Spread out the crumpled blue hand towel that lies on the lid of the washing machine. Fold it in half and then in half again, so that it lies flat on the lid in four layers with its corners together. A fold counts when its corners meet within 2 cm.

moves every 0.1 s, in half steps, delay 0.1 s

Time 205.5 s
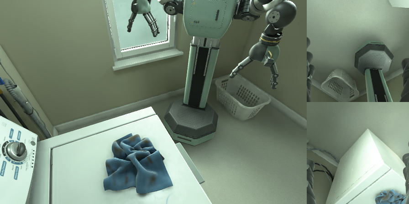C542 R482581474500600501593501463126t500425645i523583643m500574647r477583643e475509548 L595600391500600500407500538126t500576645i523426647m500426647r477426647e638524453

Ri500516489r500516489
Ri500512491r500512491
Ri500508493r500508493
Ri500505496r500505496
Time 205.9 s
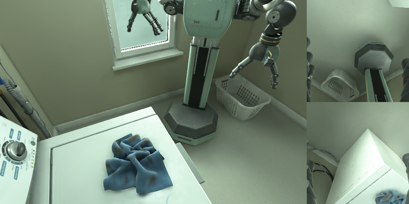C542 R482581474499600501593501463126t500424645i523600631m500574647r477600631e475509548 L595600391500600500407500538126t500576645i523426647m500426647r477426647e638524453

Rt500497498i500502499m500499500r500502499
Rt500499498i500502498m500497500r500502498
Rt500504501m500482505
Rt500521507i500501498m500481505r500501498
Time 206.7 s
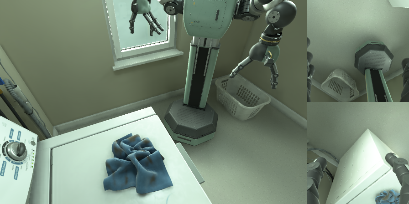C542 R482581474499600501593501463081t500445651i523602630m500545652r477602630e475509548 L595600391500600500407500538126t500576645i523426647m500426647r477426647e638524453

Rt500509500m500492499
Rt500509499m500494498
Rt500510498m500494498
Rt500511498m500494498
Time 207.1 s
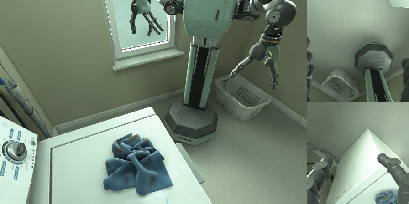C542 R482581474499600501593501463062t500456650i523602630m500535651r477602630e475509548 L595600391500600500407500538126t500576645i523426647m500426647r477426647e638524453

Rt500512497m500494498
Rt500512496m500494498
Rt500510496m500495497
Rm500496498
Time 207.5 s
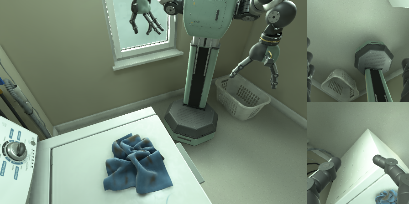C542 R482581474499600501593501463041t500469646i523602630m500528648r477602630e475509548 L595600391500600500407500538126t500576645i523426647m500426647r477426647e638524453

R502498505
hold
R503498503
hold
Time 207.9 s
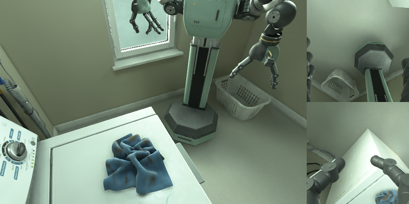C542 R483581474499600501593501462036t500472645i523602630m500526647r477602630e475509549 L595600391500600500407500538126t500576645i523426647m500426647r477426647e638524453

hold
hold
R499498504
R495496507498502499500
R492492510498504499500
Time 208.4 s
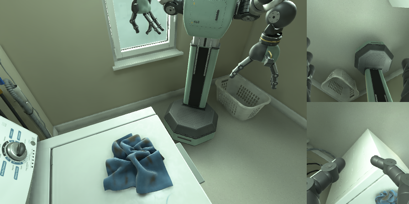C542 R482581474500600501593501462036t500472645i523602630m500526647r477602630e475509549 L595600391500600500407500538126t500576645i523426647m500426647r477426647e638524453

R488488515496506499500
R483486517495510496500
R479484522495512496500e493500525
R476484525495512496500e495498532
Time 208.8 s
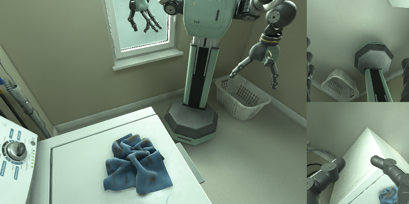C542 R479579477502600498590498457036t500472645i523602630m500526647r477602630e473509555 L595600391500600500407500538126t500576645i523426647m500426647r477426647e638524453

R473482528494514494500e491502537
R471480532492516493500e484506543
R468480535491516490500e482510549
R465480538489516490500e483514553
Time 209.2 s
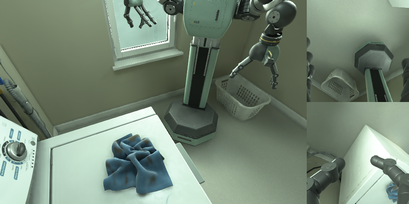C542 R473575483506599492585491448036t500472645i523602630m500526647r477602630e469511566 L595600391500600500407500538126t500576645i523426647m500426647r477426647e638524453

R462482539489516490500e482520555
R460482541486512486500e479526556
R454484539482508485500e478532560
R448486537479504488500e478538560
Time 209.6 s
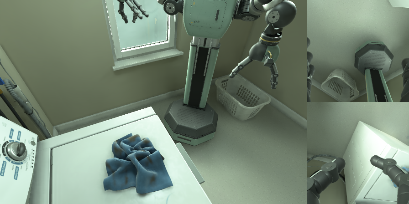C542 R464571491515597480577476441036t500472645i523602630m500526647r477602630e464517580 L595600391500600500407500538126t500576645i523426647m500426647r477426647e638524453

R445488535476500489500e477546558
R443494533472496488500e475554557
R445502529471494487500e475560551
R448508526468492488500e475568546
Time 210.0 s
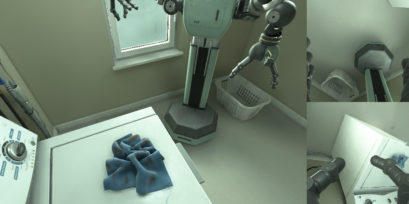C542 R451570498525589462574457448036t500472645i523602630m500526647r477602630e459529594 L594600391500600500407500538126t500576645i523426647m500426647r477426647e638524453

R452516521468490488500e474576537
R458522515467488490500e471584526
R467528503467486490500e475584516
R476534491465484491500e476586506
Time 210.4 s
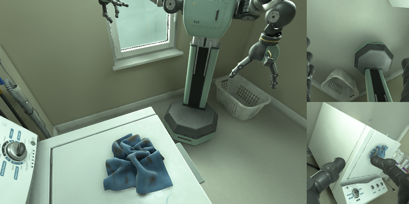C542 R441574501536574444573440468036t500472645i523602630m500526647r477602630e453548601 L594600391500600500407500538126t500576645i523426647m500426647r477426647e638524453

R482538479463480495500e476590496 L504500501
R488540468461478501500e477588481
R490542456462478510500e481580470
R495540445460476522500e482574462
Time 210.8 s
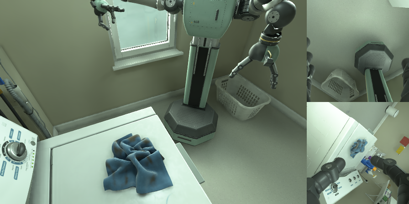C542 R437582494548556432574433498036t500472645i523602630m500526647r477602630e448567597 L594600391500600500407500538126t500576645i523426647m500426647r477426647e638524453

R501542434460474528500
R507536424462474535500
R516530414462472539500
R528526406462470541500
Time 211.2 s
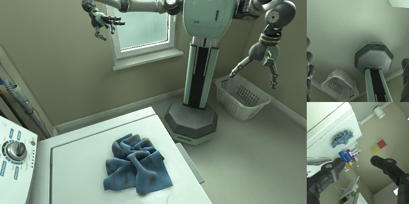C542 R437591478552546428584456532036t500472645i523602630m500526647r477602630e445580584 L594600391500600500407500538126t500576645i523426647m500426647r477426647e638524453

R536516400463468544500
R544508397464468546500
R554498392464468551500e502500407
R562490393466466553500e507486405
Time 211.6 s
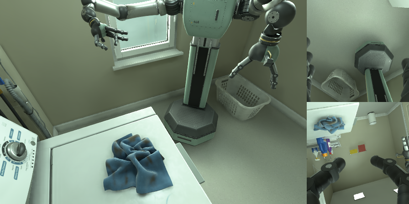C542 R445595455555544429580497560036t500472645i523602630m500526647r477602630e445584564 L594600391500600500407500538126t500576645i523426647m500426647r477426647e638524453

R567480399465466555500e509478405
R569474404466466558500
R570468408467464560500
R573464410469464563500
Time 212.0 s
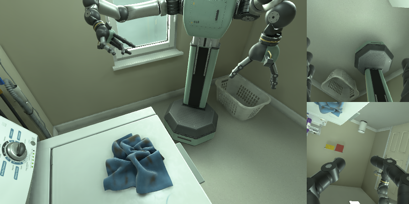C542 R459591433555550433551544574036t500472645i523602630m500526647r477602630e448577544 L594600391500600500407500538126t500576645i523426647m500426647r477426647e638524453

R575470410472466566500e533442414
R575486412475466568500e538440418
R571504417481470563500e542446426
R562520425484474560500e543456435
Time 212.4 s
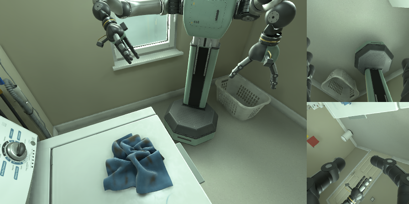C542 R474587413546562436500572569036t500472645i523602630m500526647r477602630e456564526 L594600391500600500407500538126t500576645i523426647m500426647r477426647e638524453

R550524433488478557500e545458440
R541522440488480555500e545458446
R534516447489480553500e548460451
R526510452491482554500e551460455
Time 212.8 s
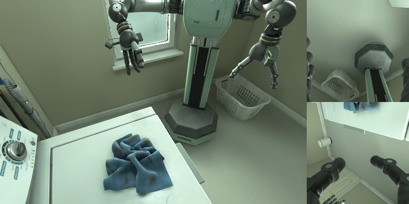C542 R484592398529572437457569559036t500472645i523602630m500526647r477602630e465555515 L595600391500600500407500538126t500576645i523426647m500426647r477426647e638524453

R520504458490484552500e547464460
R514498461490484550500e544468467
R509492465491484548500e546468468
R505486468492486546500e546466472
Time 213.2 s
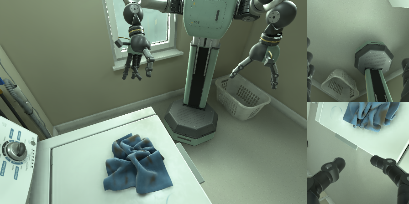C542 R487593387509575434426549546036t500472645i523602630m500526647r477602630e475547509 L595600391500600500407500538126t500576645i523426647m500426647r477426647e638524453

R501484473493488542500
R500480477493488538500
R499478480493490536500
R495478483495492532500e536478483
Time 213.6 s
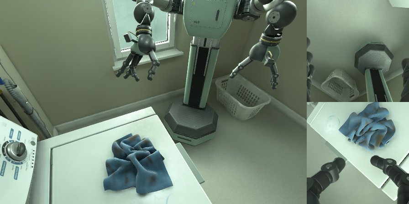C542 R487589381493571430410525536036t500472645i523602630m500526647r477602630e482541505 L595600391500600500407500538126t500576645i523426647m500426647r477426647e638524453

R497478484496492528500e535480487
R498480489496494524500e526488488
R499480491497496520500e523494489
R498484495496496516500e519494490
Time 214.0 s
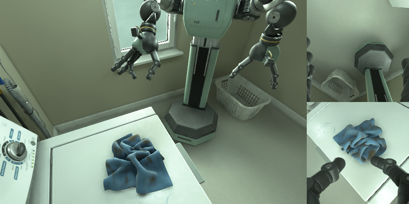C542 R486585377482567428405507530036t500472645i523602630m500526647r477602630e487537503 L595600391500600500407500538126t500576645i523426647m500426647r477426647e638524453

R497488497498496512500
R500492500
R501496503499500502500
hold
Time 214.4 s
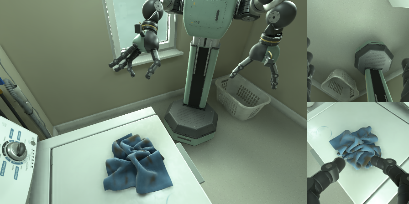C542 R485582375479565427404500528036t500472645i523602630m500526647r477602630e489535503 L595600391500600500407500538126t500576645i523426647m500426647r477426647e638524453

hold
hold
hold
R498498506
hold
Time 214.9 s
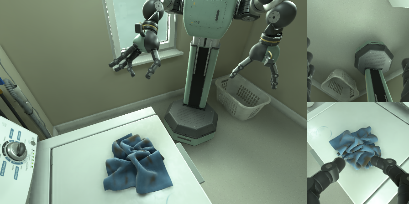C542 R485582375479564426404500528036t500472645i523602630m500526647r477602630e488535503 L595600391500600500407500538126t500576645i523426647m500426647r477426647e638524453

hold
hold
R501500503
R501506503e506512494 L501506504e491512497
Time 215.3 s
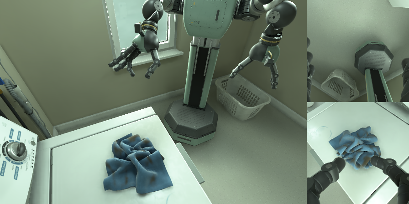C542 R485582376479564426404500528036t500472645i523602630m500526647r477602630e488535503 L595600391500600500407500538126t500576645i523426647m500426647r477426647e638524453

R501516504e506524494 L501518504e491522497
R501528504e506536494 L501528503e491534497
R499538502e505544493 L501536503e491542497
R499546502e503548492 L501546503e493548495
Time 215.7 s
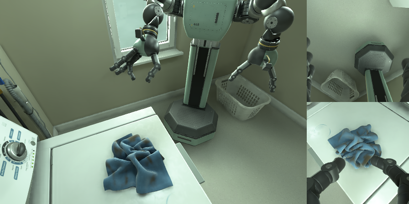C542 R485589376479564427404500528036t500472645i523602630m500526647r477602630e488542503 L595606391500600500407500538126t500576645i523426647m500426647r477426647e639530453

R501548504e502550494 L501548503e494550494
R501542504e504546495 L499542504e492546497
R499538504e506546494 L501538504e490544498
R501538504e505546493 L501540504e491546497
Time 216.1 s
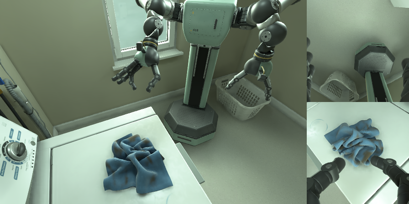C542 R485599376479564426404500528036t500472645i523602630m500526647r477602630e488551503 L595616391499600500407499538126t500576645i523426647m500426647r477426647e639539453

R501540504e505546493 L501540504e491546497
R499538502e505546493 L501538503e491544497
R499536502e506544494 L501536503e490542498
R501538504e506544494 L499538502e491544497
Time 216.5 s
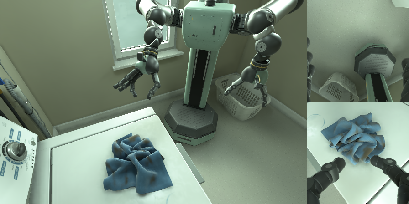C542 R485608376479564427404500528036t500472645i523602630m500526647r477602630e488560503 L595626391500600500407500538126t500576645i523426647m500426647r477426647e639548453

R501536504e504544495 L499536504e491544497
R501534504e506544494 L501534504e490542498
R501538503e506546494 L501538503e492544499
R501538503e506546494 L501540503e491546497
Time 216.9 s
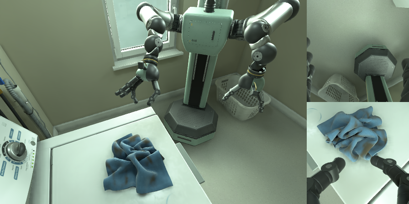C542 R485617376479564427404500528036t500472645i523602630m500526647r477602630e488569503 L595634391499600500407499538126t500576645i523426647m500426647r477426647e639557453

R499538502e505544493 L501538503e492544497
R499536504e504544495 L501538504e492542497
R501538504e504544495 L501538504e492544497
R501536504e506544494 L499534502e490544498
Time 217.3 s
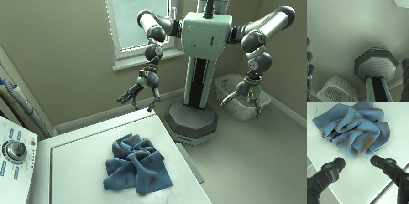C542 R485625376479564427404500528036t500472645i523602630m500526647r477602630e488577503 L595643391500600500407500538126t500576645i523426647m500426647r477426647e639566453

R501532503e506542494 L499532502e487542500
R499524502e508540495 L501524504e487538502
R499512502e508526495 L501514504e489524500
hold
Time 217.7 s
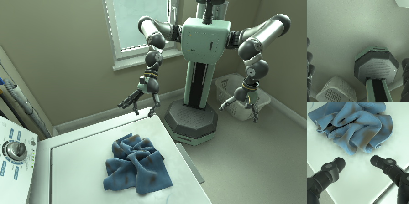C542 R485631375479564427404500528036t500472645i523602630m500526647r477602630e489584503 L595649391500600500407500538126t500576645i523426647m500426647r477426647e638572453

R502498505
hold
hold
R499500502
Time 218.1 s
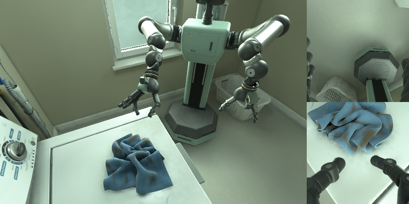C542 R485631376479564426404500528036t500472645i523602630m500526647r477602630e488584503 L595649391500600500407500538126t500576645i523426647m500426647r477426647e638572453

Li500499500r500499500
L501498503i500493497r500493497
Li500486493r500486493
Li500482490r500482490
Li500480487r500480487
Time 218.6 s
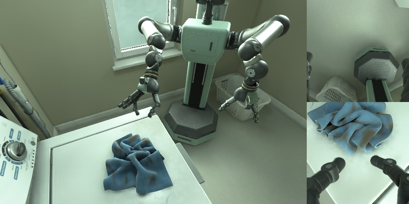C542 R485631376479564426404500528036t500472645i523602630m500526647r477602630e488584503 L595649391500600500407500538126t500576645i523416642m500426647r477416642e638572453

Li500485489r500485489
Li500490492r500490492
hold
hold
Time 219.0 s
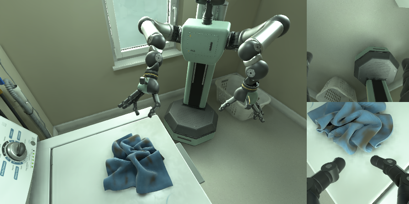C542 R485631376479564426404500528036t500472645i523602630m500526647r477602630e488584503 L595649391500600500407500538126t500576645i523398630m500426647r477398630e638572453

R503516486499506504500t500503500i500501499m500497500r500501499
R505532468499512508500t500503499m500495499
R508546454500516511500t500511497i500499501m500484495r500499501
R508550450500518511500t500502500i500502498m500498500r500502498
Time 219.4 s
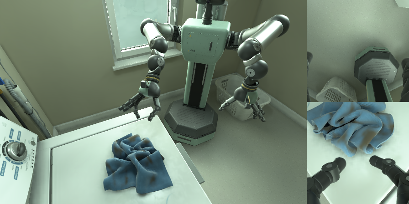C542 R485636371472563428406497533030t500474645i523601631m500523646r477601631e498589496 L595649391500600500407500538126t500576645i523397629m500426647r477397629e638572453

R507548458501516509500t500506499i500501499m500493498r500501499
R505540470499512508500t500498501i500503497m500506502r500503497
R501538481498508506500t500498501
R500540489499504502500
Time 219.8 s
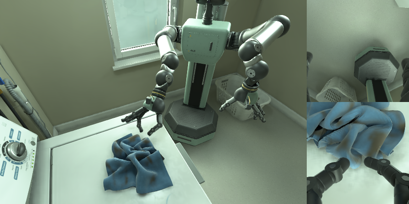C542 R487646361461562432410491543022t500479644i523600632m500518645r477600632e518604486 L595649391499600500407499538126t500576645i523397629m500426647r477397629e638572453

R500536494e564576483
R503526497e528546493
R501512503e501514498
Rt500497501
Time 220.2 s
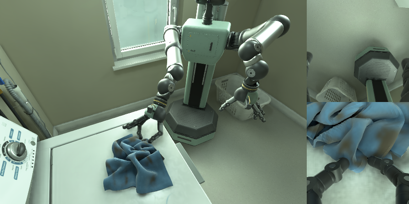C542 R487652358460561432410490543025t500479644i523600632m500522646r477600632e526613483 L595649391499600500407499538126t500576645i523397629m500426647r477397629e638572453

Rt500496502
Rt500495502
Rt500506501i500505495m500491500r500505495
Rt500522493m500483494
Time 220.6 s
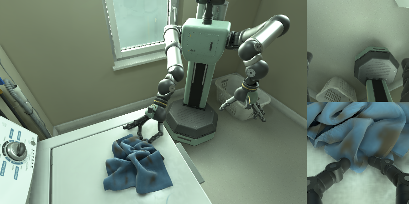C542 R487652358460561431410490543024t500480644i523600631m500522646r477600632e526613483 L595649391499600500407499538126t500576645i523397629m500426647r477397629e638572453

R495510509t500523493m500483494
Rt500522491m500484493
Rm500484492
R489508513m500484492
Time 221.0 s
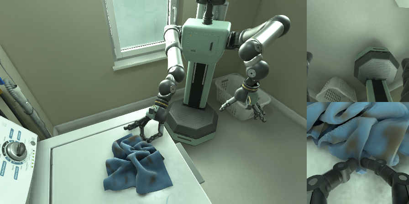C542 R488652358461561431410490543002t500492642i523601630m500511643r477601631e526613483 L595649391499600500407499538126t500576645i523397629m500426647r477397629e638572453

hold
hold
hold
hold
R486490520501502496500e463460508 L493484502495510502500t500497500m500504500
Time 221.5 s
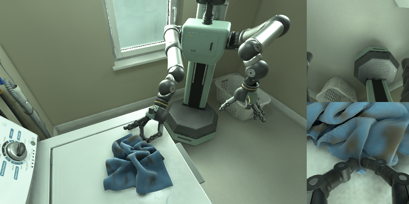C542 R488652358461561431410490543002t500492642i523601630m500511643r477601630e526613483 L595649391499600500407499538126t500576645i523397629m500426647r477397629e638572453

R486468531501502492500e436426517 L485468499488522504500t500493500m500507500
R490450539502500490500 L478460501485524505500t500490500m500509500
R496446539502498488500m500484492 L477458500487524506500t500490500m500510500
R497452544504498489500 L474462495486520508500t500491500m500510500
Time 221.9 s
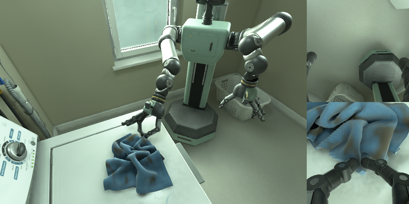C542 R486645363463564432410495544001t500493642i523601630m500512643r477601630e512597489 L591642390496600492414500551115t500567645i523397629m500435647r477397629e641568456

R495462549505496491500 L466464494486516510500t500492500m500511500
R491468559507496492500m500484492 L454464492484510513500t500494500m500511500
R487470570511496493500 L443460488482506515500t500494499m500511500
R486472578513494494500 L436462487480502514500t500494499m500511500
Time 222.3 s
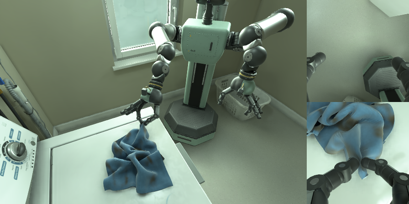C542 R485638374469569434409499542001t500493642i523601630m500512643r477601630e498584498 L582634387486597482420500560093t500558646i523397629m500448647r477397629e643566458

R487476583514492492500 L432462488479500516500t500493499m500511500e488494504
R486480584514492492500 L433466486479500516500t500492500m500511500
R486482584513494494500 L433470484480500514500t500491500m500512500
R486486584515496495500 L433478484482500515500t500491500m500512500
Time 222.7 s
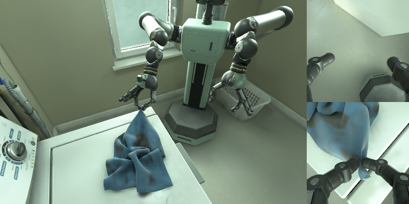C542 R482633392476576440407500537001t500493642i523601630m500512643r477601630e485576511 L568626384476592468420500560072t500551645i523397629m500461647r477397629e640565459

R488490585515496495500 L431484484482500515500t500491500m500512500
R489494583515496495500 L433490484483500513500t500491500m500505500
R486498584515498495500 L433494486483500513500t500491500m500505500
R486500586512498496500e469486550 L433498486483500513500t500490500
